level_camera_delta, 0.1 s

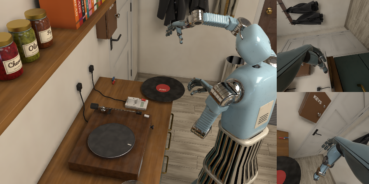R 238 750 1602, 0 100 0, -55 0 83, 108, tips 16 23 126, 25 155 127, 7 155 127, -11 156 122, -28 156 103. L 365 1069 1458, -86 51 -9, 18 13 -97, 29, tips 16 -67 126, 24 -111 128, 6 -112 127, -11 -113 122, -28 -116 106. Camera 2003, 1 59 80, 100 -1 0

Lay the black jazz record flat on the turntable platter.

R500500500 L500502499484507504500t500500500i500501499m500500500r500499500l500500500
